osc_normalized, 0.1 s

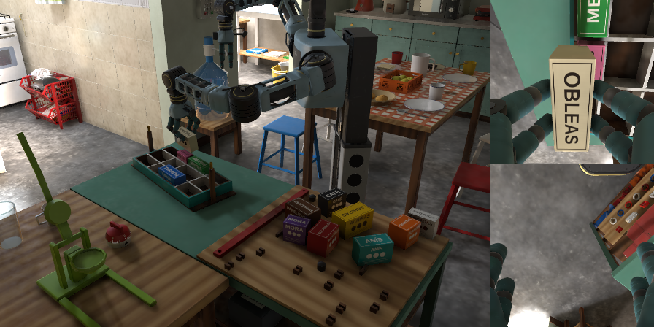R 385 -260 304, 0 0 -100, 0 100 0, 112, tips 19 -66 131, 19 66 131, -19 66 131, -19 -66 131. L 534 133 139, -6 -13 -99, 78 61 -13, 27, tips 18 21 130, 19 -22 131, -19 -22 130, -19 22 130. Base. Camera 319 1657 779, 0 -89 -45, -100 1 -2

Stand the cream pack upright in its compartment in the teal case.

[0.000, -0.007, -0.001, 0.003, 0.003, 0.000, -1.00, 0.000, 0.000, 0.000, 0.000, 0.000, 0.000, 0.000, 0.000, 0.000, 0.000, 0.000, 0.000, 0.000, -0.006, 0.001, 0.000, 0.000, 0.000, 0.78, 0.000, 0.000, 0.000, 0.000, 0.000, 0.000, 0.000, 0.000, 0.000, 0.000, 0.000, 0.000, 0.107, -0.092, -0.002]
